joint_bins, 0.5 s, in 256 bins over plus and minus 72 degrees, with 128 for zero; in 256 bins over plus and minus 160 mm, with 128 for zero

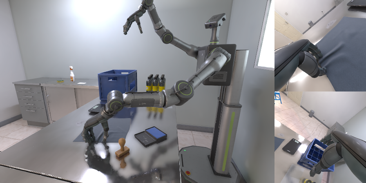R joints 117 -3 40 10 -114 35, 696 139 613, 0 0 -100, 100 0 0, 114, tips 18 -13 147, 25 124 148, 5 125 149, -15 125 145, -33 123 122. L joints 39 52 41 60 -60 -31, 732 725 18, 1 0 -100, -100 0 -1, 48, tips 18 -21 148, 25 -88 149, 5 -87 149, -15 -87 145, -33 -89 130. Torso joints 786. Camera 386 1270 426, 23 -94 -25, -97 -24 -1

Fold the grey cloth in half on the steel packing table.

128 128 128 128 128 128 255 128 128 128 128 128 128 128 128 128 128 128 128 128 128 128 128 128 128 128 128 128 73 128 124 128 128 134 128 128 134 128 128 134 128 129 134 128 128
